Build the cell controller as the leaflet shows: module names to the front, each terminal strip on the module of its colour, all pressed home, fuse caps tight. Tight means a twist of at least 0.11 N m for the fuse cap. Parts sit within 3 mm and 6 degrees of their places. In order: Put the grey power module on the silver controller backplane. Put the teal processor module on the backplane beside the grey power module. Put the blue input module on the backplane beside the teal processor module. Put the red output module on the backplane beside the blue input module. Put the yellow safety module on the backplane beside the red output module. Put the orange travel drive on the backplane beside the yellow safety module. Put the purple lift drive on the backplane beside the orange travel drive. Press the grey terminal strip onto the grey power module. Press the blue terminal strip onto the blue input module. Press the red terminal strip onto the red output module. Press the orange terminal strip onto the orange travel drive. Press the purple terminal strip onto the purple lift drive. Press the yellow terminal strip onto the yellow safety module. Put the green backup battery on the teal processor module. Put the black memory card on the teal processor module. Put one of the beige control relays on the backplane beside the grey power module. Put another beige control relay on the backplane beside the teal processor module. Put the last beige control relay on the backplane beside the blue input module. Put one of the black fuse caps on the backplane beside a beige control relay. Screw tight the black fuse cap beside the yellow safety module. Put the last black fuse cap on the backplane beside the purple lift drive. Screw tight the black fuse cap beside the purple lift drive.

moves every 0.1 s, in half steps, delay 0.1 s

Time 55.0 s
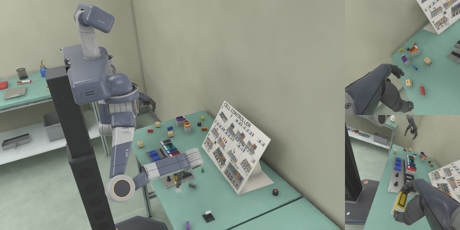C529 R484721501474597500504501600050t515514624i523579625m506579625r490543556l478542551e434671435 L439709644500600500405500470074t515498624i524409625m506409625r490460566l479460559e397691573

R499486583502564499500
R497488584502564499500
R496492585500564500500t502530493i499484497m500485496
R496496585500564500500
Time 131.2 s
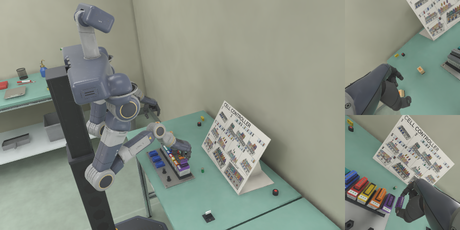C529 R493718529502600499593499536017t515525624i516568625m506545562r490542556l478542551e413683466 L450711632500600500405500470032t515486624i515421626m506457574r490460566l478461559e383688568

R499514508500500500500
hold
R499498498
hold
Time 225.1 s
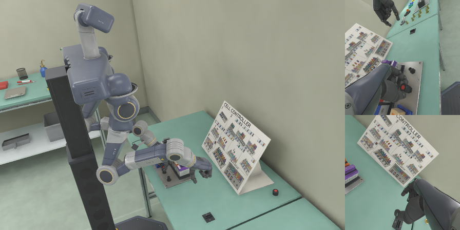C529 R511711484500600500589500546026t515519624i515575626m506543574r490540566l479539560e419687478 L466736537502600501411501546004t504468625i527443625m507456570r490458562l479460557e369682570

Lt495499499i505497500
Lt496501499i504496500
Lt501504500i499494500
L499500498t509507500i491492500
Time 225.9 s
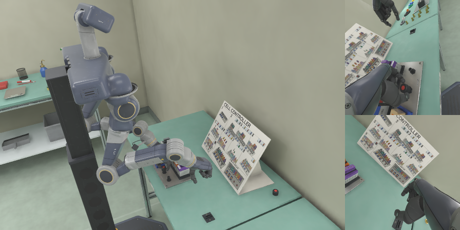C529 R511711484500600500589500546026t515519624i515575626m506543574r490540566l479539560e419687478 L466736537502600501411501546016t516475625i516433625m507456570r490458562l479460557e369682570

Lt501486498i501514498
Lt498487498i502513498
hold
Lt497487497i503511496
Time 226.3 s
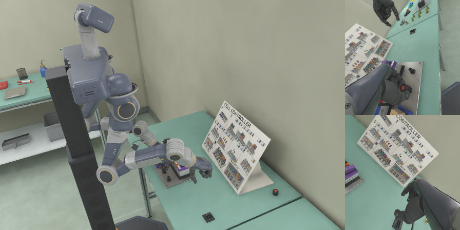C529 R511711484500600500589500546026t515519624i515575626m506543574r490540566l479539560e419687478 L466736537502600501411501546011t515473625i516438626m507456570r490458562l479460557e369682570

Lt496486497i503512496
Lt496485497i504512496
Lt496484497i504512496
Lt497483497i504513496
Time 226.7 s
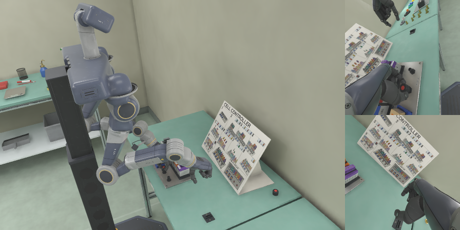C529 R511711484500600500589500546026t515519624i515575626m506543574r490540566l479539560e419687478 L466736537502600501411501546009t509472625i521440625m507456570r490458562l479460557e369682570

hold
Lt501483498i500512497
Lt496496500i503501501
Lt495498500i505498501
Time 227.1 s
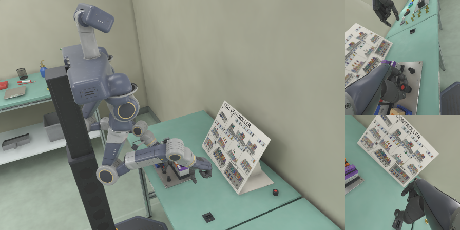C529 R511711484500600500589500546026t515519624i515575626m506543574r490540566l479539560e419687478 L466736537502600502411501546004t503469625i527444625m507456570r490458562l479460557e369682570

Lt495500499i505496500
Lt499502499i501495499
Lt507506500i495493500
Lt514508500i488492500
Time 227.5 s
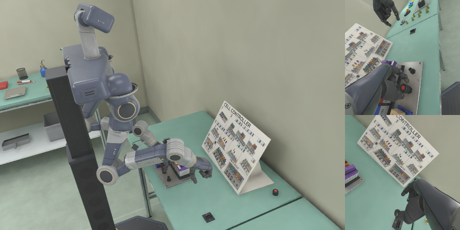C529 R511711484500600500589500546026t515519624i515575626m506543574r490540566l479539560e419687478 L467736537502600501411501546009t501471625i529438625m507456570r490458562l479460557e369682570

Lt516506500i486494500
Lt511501500i490499500
Lt505494499i496507499
L498500501t502487498i501513498
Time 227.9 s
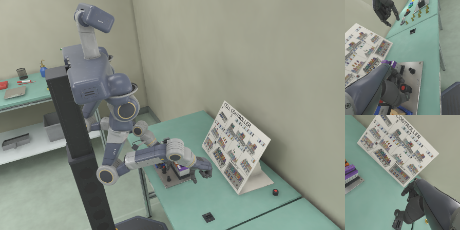C529 R511711484500600500589500546026t515519624i515575626m506543574r490540566l479539560e419687478 L466736537502600501411501546016t516475625i515433625m507456570r490458562l479460557e369682570

Lt501486497i502514497
Lt498488497
Lt497488497i502511497
Lt496487497i503511496
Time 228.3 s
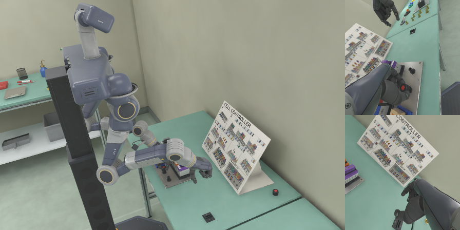C529 R511711484500600500589500546026t515519624i515575626m506543574r490540566l479539560e419687478 L466736537502600501411501546010t516472625i516438625m507456570r490458562l479460557e369682570

Lt495486497i504512496
Lt496485497i505512496
Lt496484497i504513496
Lt498483498i503513497
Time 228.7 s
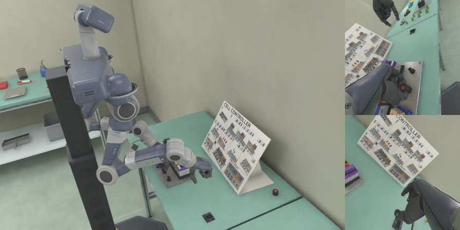C529 R511711484500600500589500546026t515519624i515575626m506543574r490540566l479539560e419687478 L466736537502600501411501546008t508471625i523440625m507456570r490458562l479460557e369682570

Li501513497
Lt502484498
Lt496497499i503499500
Lt495500499i505496500
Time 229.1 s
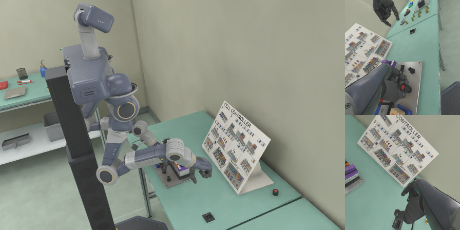C529 R511711484500600500589500546026t515519624i515575626m506543574r490540566l479539560e419687478 L466736537502600502411501546003t503468625i528445625m507456570r490458562l479460557e369682570

Lt496501499i503495500
Lt502504500i498493500
Lt510507500i490492500
Lt515507500i485493500
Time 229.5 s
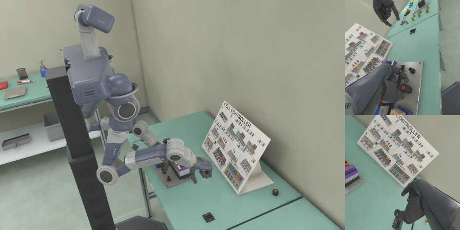C529 R511711484500600500589500546026t515519624i515575626m506543574r490540566l479539560e419687478 L466736537502600502411501546011t503472625i527436625m507456570r490458562l479460557e369682570

Lt514503500i488497500
Lt508497499i494504499
Lt503490498i499511498
Lt501486498i502514498
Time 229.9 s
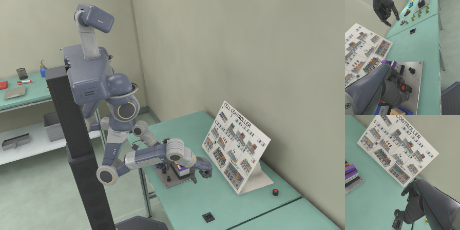C529 R511711484500600500589500546026t515519624i515575626m506543574r490540566l479539560e419687478 L466736537502600501411501546012t516473624i515437624m507456570r490458562l479460557e369682570

Lt498487498i502512498
hold
Lt497487497i503511496
Lt496486497i504512496
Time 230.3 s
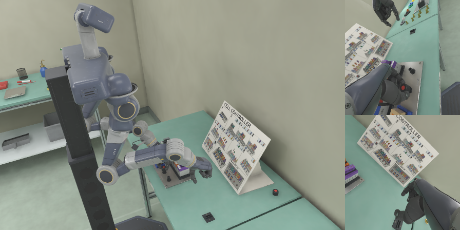C529 R511711484500600500589500546026t515519624i515575626m506543574r490540566l479539560e419687478 L466736537502600501411501546011t514472625i516438625m507456570r490458562l479460557e369682570

Lt496485497i504512496
Lt497484497i504512496
Lt498484497i503513496
Lt500483498i502513497
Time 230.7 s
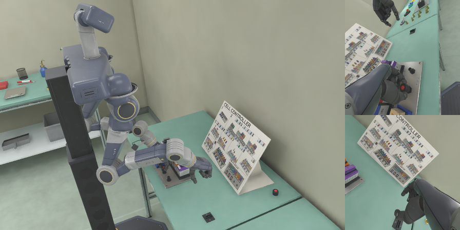C529 R511711484500600500589500546026t515519624i515575626m506543574r490540566l479539560e419687478 L466736537502600502411501546007t507470625i524441625m507456570r490458562l479460557e369682570

Lt501484498i500512497
Lt496496499i503500500
Lt495499499i504497500
Lt495500499i504496500
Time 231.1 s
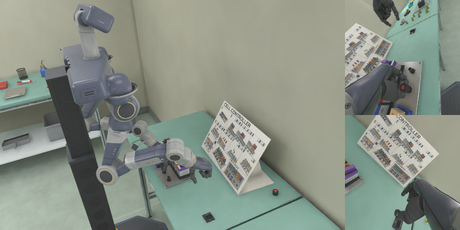C529 R511711484500600500589500546026t515519624i515575626m506543574r490540566l479539560e418687478 L466736537502600502411501546004t501468625i529443625m507456570r490458562l479460557e369682570

Lt500503500i500494500
Lt508507500i493493500
Lt515508500i487493500
Lt515506500i486495500
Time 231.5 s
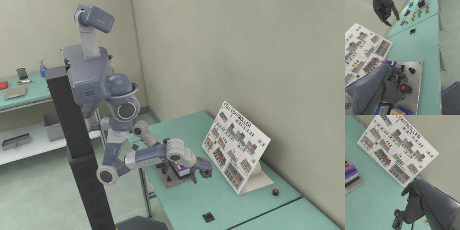C529 R511711484500600500589500546026t515519624i515575626m506543574r490540566l479539560e419687478 L466736537502600501411501546014t507474625i523435625m507456570r490458562l479460557e369682570

Lt510500500i492501500
Lt504492499i497508499
Lt501486498i501513498
Lt498487497i502513497
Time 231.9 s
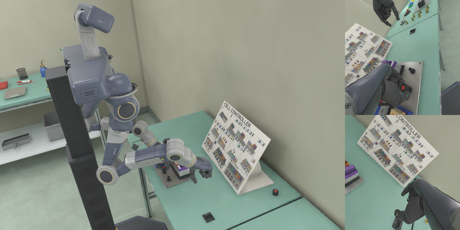C529 R511711484500600500589500546026t515519624i515575626m506543574r490540566l479539560e419687478 L466736537502600501411501546011t516473625i515437625m507456570r490458562l479460557e369682570

hold
Lt497488497
Lt497487497i504512496
Lt496486497i505512496
Lt496485497i505513496
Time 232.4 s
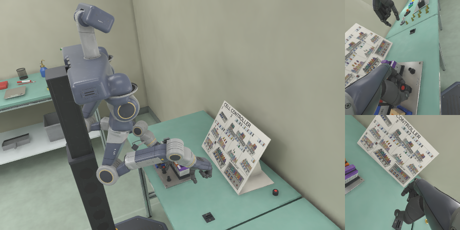C529 R511711484500600500589500546026t515519624i515575626m506543574r490540566l479539560e419687478 L466736537502600501411501546010t513472625i518438625m507456570r490458562l479460557e369682570

Lt497484497i503513496
L500500500t499483498i502513497
Lt500483498i500513497
Lt496495500i503502501
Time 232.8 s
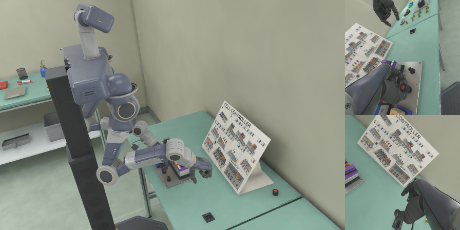C529 R511711484500600500589500546026t515519624i515575626m506543574r490540566l479539560e419687478 L466736537502600501411501546005t505469625i526443625m507456570r490458562l479460557e369682570

Lt496498499i504498500
Lt496500500i505496500
Lt498501500i502495500
Lt504505500i496493500
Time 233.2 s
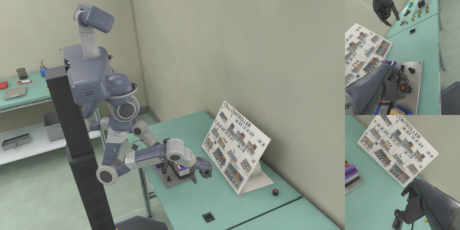C529 R511711484500600500589500546026t515519624i515575626m506543574r490540566l479539560e418687478 L466736537502600501411501546005t500469625i530442625m507456570r490458562l479460557e369682570

Lt512507500i489492500
Lt516507500i485494500
Lt513502499i489499500
Lt507495498i496505499
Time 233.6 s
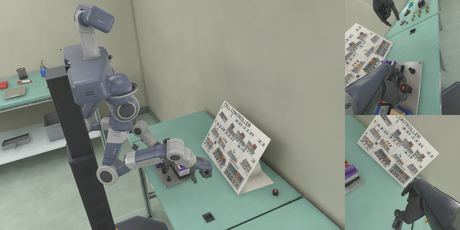C529 R511711484500600500589500546026t515519624i515575626m506543574r490540566l479539560e419687478 L466736537502600501411501546017t513476625i518432625m507456570r490458562l479460557e369682570

Lt502489498i500512498
Lt501486497i502514497
Lt498488498
Lt497488498i502511497
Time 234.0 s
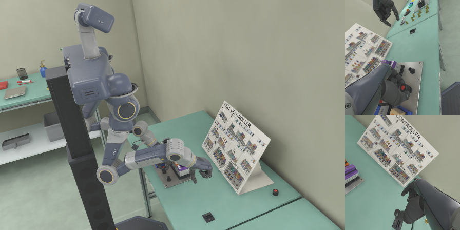C529 R511711484500600500589500546026t515519624i515575626m506543574r490540566l479539560e419687478 L466736537502600501411501546010t516472625i516438625m507456570r490458562l479460557e369682570

Lt496487497i503511496
Lt496486497i504512496
Lt496485497i504512496
Lt497484497i504513496
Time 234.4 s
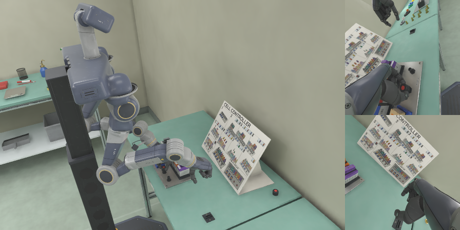C529 R511711484500600500589500546026t515519624i515575626m506543574r490540566l479539560e419687478 L466736537502600501411501546010t512472625i518439625m507456570r490458562l479460557e369682570

Lt498483497
Lt499483498i501513497
Li500512497
Lt496496499i504501500
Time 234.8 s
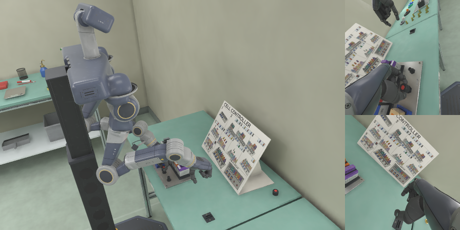C529 R511711484500600500589500546026t515519624i515575626m506543574r490540566l479539560e419687478 L466736537502600501411501546005t504469625i526443625m507456570r490458562l479460557e369682570

Lt495499499i505497500
Lt496500499i504495500
Lt501504500i499493500
Lt509507500i492492500
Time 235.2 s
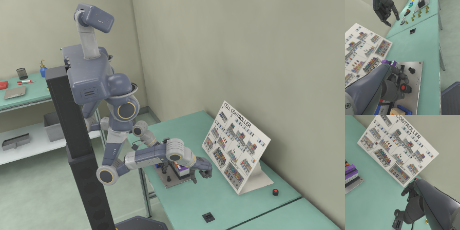C529 R511711484500600500589500546026t515519624i515575626m506543574r490540566l479539560e419687478 L466736537502600502411501546006t499469625i531440625m507456570r490458562l479460557e369682570

Lt515507500i486493500
Lt515505500i487496500
Lt509498500i493502500
Lt504491499i499509499
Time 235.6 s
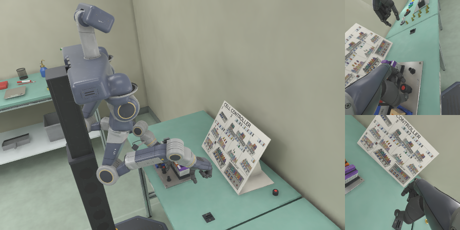C529 R511711484500600500589500546026t515519624i515575626m506543574r490540566l479539560e419687478 L466736537502600501411501546017t515476625i516433625m507456570r490458562l479460557e369682570

Lt501486497i501514497
Lt498487497i502513497
L500500500
Lt497488497
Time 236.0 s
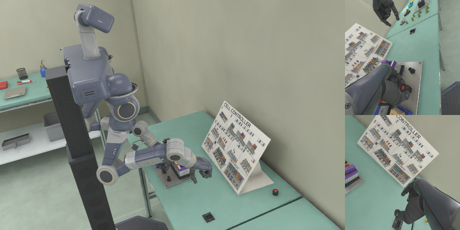C529 R511711484500600500589500546026t515519624i515575626m506543574r490540566l479539560e419687478 L466736537502600501411501546011t515472625i516438625m507456570r490458562l479460557e369682570

Lt497487497i503511496
Lt496486497i503512496
Lt497485497i504512496
Lt497484497
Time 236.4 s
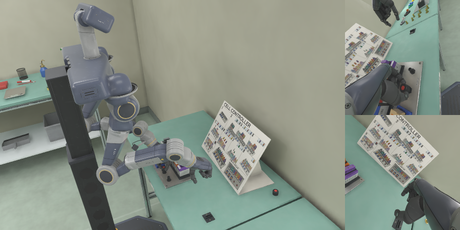C529 R511711484500600500589500546026t515519624i515575626m506543574r490540566l479539560e419687478 L466736537502600501411501546010t511472625i520439625m507456570r490458562l479460557e369682570

Li502512496
Lt500484497
L501500502t497497500i503500501
Lt496500500i504497501
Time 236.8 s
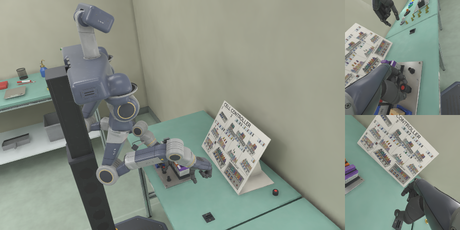C529 R511711484500600500589500546026t515519624i515575626m506543574r490540566l479539560e419687478 L466736537502600501411501546007t505471625i525441625m507456570r490458562l479460557e369682570

Lt496501499i505496500
Lt499502500i501495500
Lt505504500i495494500
Lt511505500i489495500
